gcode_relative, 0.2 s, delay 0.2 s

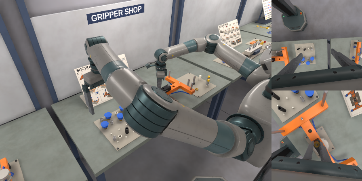R 652 -29 137, 0 0 -100, 71 -70 0, 25. L 544 472 375, 0 0 -100, 0 100 0, 128. Base. Camera 9 785 887, 59 -55 -59, -69 -73 -2

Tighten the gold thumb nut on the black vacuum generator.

T1 G91 G1 X-0.2 Y1.3 Z-1.1 A0.0 B0.1 C-24.1 S0.0
